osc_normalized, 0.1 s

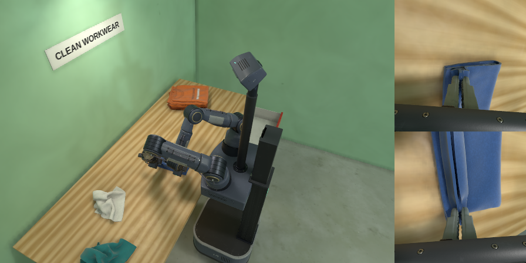R 330 76 838, 3 -51 -86, 5 -86 51, 4. L 505 87 838, 3 -51 -86, 6 -86 51, 4. Base. Camera -221 1014 2184, 32 -66 -68, -91 -42 -1

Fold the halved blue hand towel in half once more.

[0.000, 0.000, 0.000, 0.000, 0.000, 0.000, 1.00, 0.000, 0.000, 0.000, 0.000, 0.000, 0.000, 1.00, 0.000, 0.000, 0.000]
